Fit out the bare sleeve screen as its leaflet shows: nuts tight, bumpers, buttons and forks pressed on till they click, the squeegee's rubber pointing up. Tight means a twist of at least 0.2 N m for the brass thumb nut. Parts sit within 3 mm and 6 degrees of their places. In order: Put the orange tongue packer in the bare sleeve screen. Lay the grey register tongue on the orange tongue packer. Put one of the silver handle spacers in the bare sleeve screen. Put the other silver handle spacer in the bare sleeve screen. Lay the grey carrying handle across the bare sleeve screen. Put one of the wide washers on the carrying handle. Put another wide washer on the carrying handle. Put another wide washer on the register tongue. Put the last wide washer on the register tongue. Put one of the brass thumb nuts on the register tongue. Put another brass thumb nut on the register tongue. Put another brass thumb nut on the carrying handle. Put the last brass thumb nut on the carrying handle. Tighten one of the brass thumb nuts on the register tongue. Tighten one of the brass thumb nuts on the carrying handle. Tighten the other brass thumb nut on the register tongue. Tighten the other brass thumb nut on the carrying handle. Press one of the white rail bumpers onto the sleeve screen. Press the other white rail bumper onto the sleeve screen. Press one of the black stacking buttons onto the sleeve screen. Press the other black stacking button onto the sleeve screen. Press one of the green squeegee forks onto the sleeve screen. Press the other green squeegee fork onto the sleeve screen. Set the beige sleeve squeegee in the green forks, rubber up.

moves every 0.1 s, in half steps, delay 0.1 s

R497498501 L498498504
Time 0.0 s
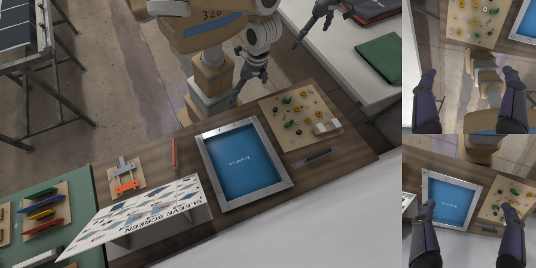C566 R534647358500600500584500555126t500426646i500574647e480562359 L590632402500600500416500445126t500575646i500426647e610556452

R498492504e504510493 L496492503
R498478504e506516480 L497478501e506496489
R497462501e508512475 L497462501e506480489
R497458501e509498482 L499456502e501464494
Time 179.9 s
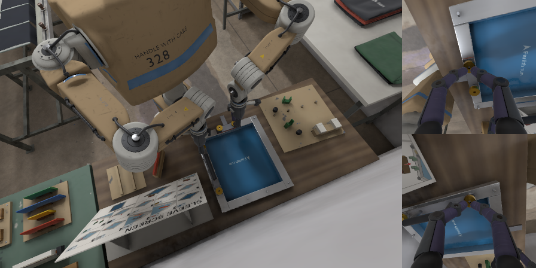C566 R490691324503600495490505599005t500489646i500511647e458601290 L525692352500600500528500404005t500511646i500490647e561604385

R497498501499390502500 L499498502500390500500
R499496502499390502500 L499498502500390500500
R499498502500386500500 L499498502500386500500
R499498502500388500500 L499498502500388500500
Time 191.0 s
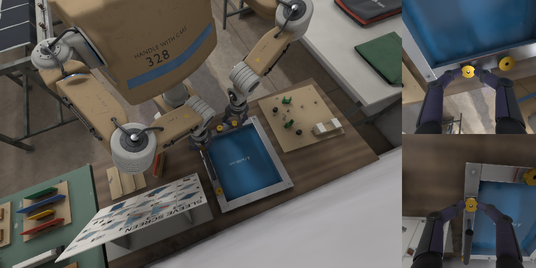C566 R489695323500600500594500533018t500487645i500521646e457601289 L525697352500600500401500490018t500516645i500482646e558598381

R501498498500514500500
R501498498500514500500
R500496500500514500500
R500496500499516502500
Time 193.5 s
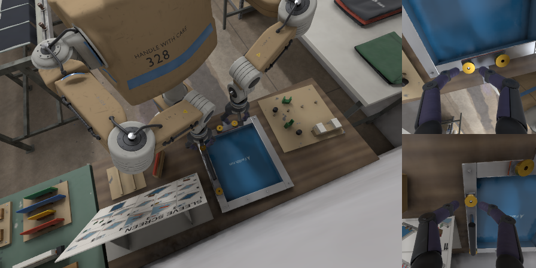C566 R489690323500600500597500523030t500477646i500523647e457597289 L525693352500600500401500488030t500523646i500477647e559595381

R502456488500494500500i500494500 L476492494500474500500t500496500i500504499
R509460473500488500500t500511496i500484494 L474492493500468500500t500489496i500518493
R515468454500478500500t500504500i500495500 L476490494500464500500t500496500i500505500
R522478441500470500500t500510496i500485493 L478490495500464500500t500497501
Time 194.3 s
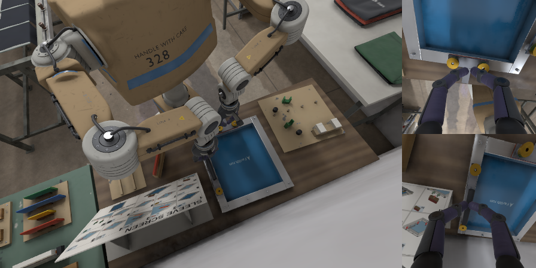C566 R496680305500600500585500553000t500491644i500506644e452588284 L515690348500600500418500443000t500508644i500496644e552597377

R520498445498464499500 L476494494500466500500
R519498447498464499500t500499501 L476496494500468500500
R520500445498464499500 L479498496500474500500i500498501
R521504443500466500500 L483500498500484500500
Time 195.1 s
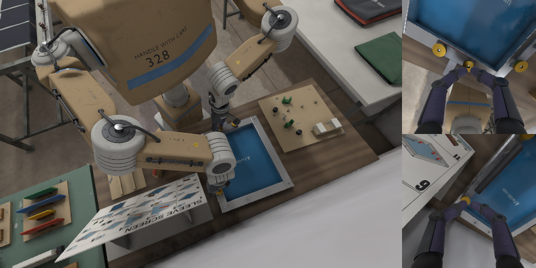C566 R505683281500600501551499586005t500489646i500510646e457589288 L508691346500600500439500421005t500511646i500490647e547600374

R501530494
R497522501
R498508504498500499500
hold
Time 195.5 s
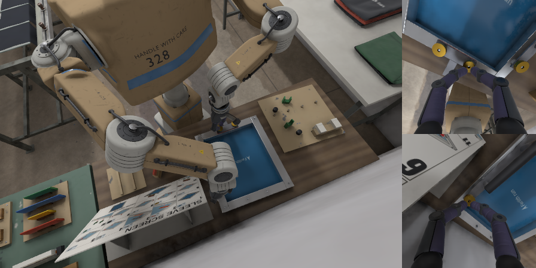C566 R505689279500600501548500588005t500489646i500510646e458593289 L508691346500600500439500421005t500511646i500490647e547600374

hold
R498498504
R498500504 L499500502
R497504505 L499504502
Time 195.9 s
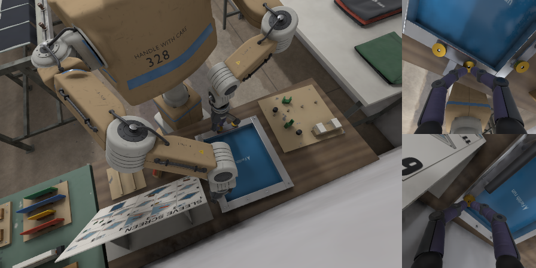C566 R505690279500600500547500588005t500489646i500510646e458593289 L508691346500600500439500421005t500511646i500490647e547601374

R497512505 L499510502
R498518504500502500500 L501518503500504500500
R498512504498536499500 L501514503500538500500
R497512501500582500500 L499512502502580501500
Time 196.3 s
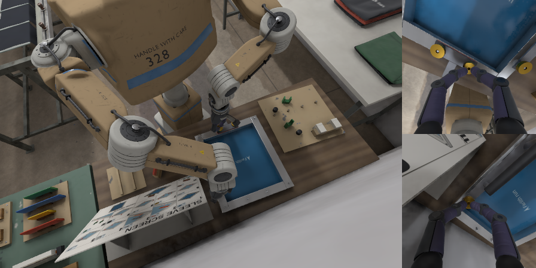C566 R505691279500600499556500583005t500488646i500509645e459595290 L508693346500600500430500428005t500511646i500490645e547601374

R497512501500606500500i500502502 L499512502502606501500i500499502
R497512501500610500500t500503499i500500501 L499512502500612500500t500498499i500500501
R497510501500612500500t500507497i500494498 L499512502500612500500t500494497i500506498
R497510501500612500500t500511495i500488495 L499512502500610500500t500490495i500512495
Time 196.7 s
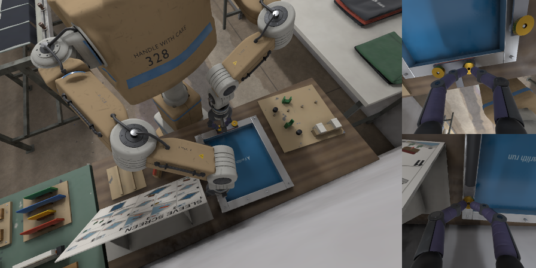C566 R506691279500600499599500516004t500488646i500509645e458600290 L509693346501600500400501501005t500511646i500490645e545596372

R496510503501612498500t500513495i500486494 L499510502499610502500t500486494i500518492
R498508504501608498500t500512495i500487494 L501508503500608500500t500482491i500523488
R502498501501574498500t500510496i500491495 L504498500500574500500t500484493i500518490
R504488500t500508497i500492497 L507488499t500486494i500516492
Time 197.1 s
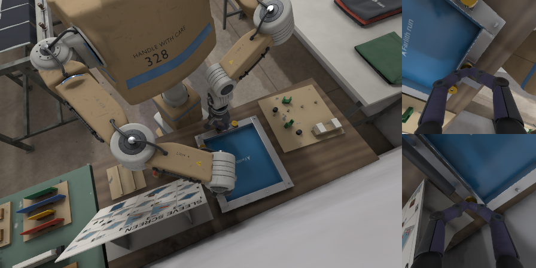C566 R505692279500600500586500450000t500492644i500504643e458603291 L508693346500600500423500564000t500507644i500496642e543592371

R502486501498470499500t500497502i500507504 L504486500500470500500t500487494i500513493
R498488504498418499500 L498488504498420499500t500504502i500493504
R496492507500394500500 L496494507499394497500
R496494507500390500500i500503501 L497498505501390498500
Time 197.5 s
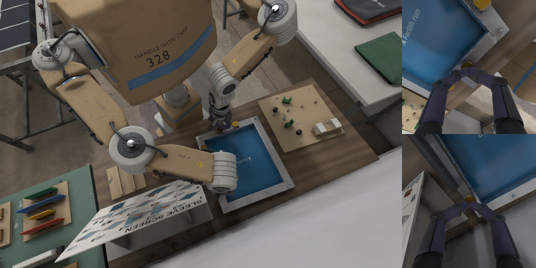C566 R506690279500600500600500491003t500489646i500509647e457601289 L509692346500600500403500526000t500509646i500493645e545593372

R498496504500388500500 L498498504500388500500
R497498501499390502500 L501498503500390500500
R498498504499390502500 L501498503500388500500
R497496505500392500500 L499500502500392500500
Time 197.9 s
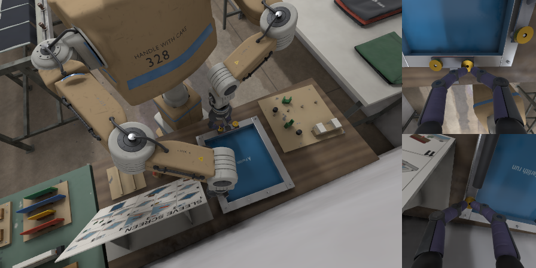C566 R506690279500600500574500567005t500489646i500510647e458598289 L508692346499600500416500446005t500511646i500490647e547599374

R497504505500424500500 L499508502499426497500
R496516503500472500500 L498516504
R496516503500532500500 L498514504500530500500
R496514503500582500500 L499512502501582503500
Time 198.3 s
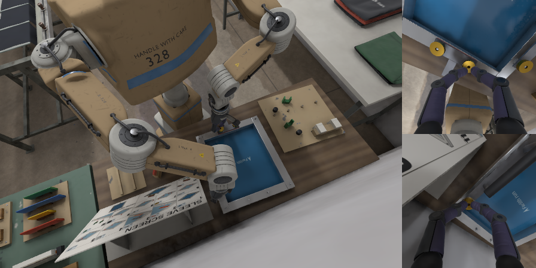C566 R506691279500600500550500587005t500489646i500511646e458597290 L509693346501600500436500423005t500511646i500490645e547601374

R497514501500608500500 L497512501502608501500
R497514501500616500500 L497512501500616500500
R496514500501616498500 L496512500499616502500i500500502
R493514501501612498500t500499501 L496512500501612503500
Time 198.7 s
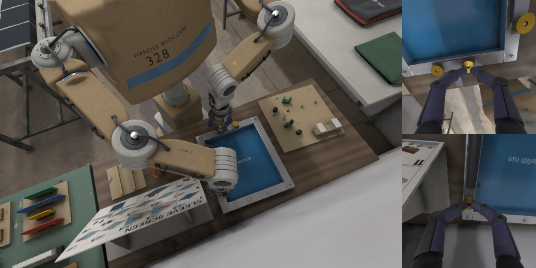C566 R506691279500600499599500517004t500490645i500511646e458602291 L509693346501600500400501500005t500510646i500489645e545596372

R493514501503614499500 L494510499501614503500i500500503
R491512500502610501500t500498501 L492510498501610503500
R491504500502578501500 L489502499501578503500
R488494501t500497502i500499501 L487492500i500500503
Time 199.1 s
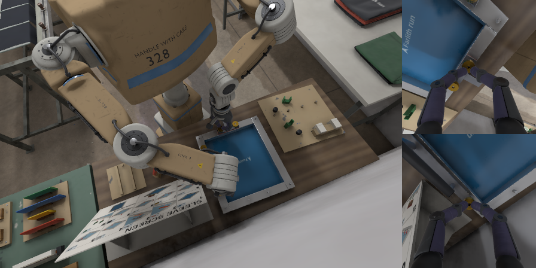C566 R507691279500600500587500451004t500490645i500511646e458605291 L510693346501600500422501563005t500511646i500490646e543591371

R488492501500472500500 L490492502499472502500
R494492503500422500500t500499501 L495494502500422500500
R497494505500398500500t500501499 L497496505500398500500i500501499
R499494506500388500500 L502498505500388500500
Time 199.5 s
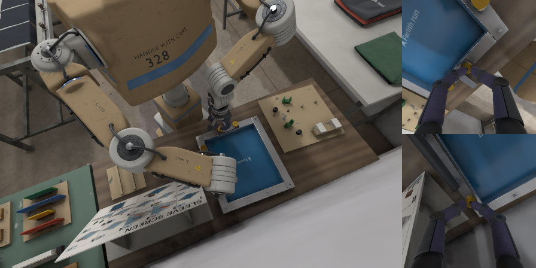C566 R505691279500600500598500480006t500488647i500510647e457604290 L508692346500600501407500536006t500511646i500489648e544591371

R497496505500386500500 L503498504500386500500
R498496504498388499500 L501498503498388499500
R496498503498388499500 L498498504498388499500
R496498503499392502500 L498498504501392498500
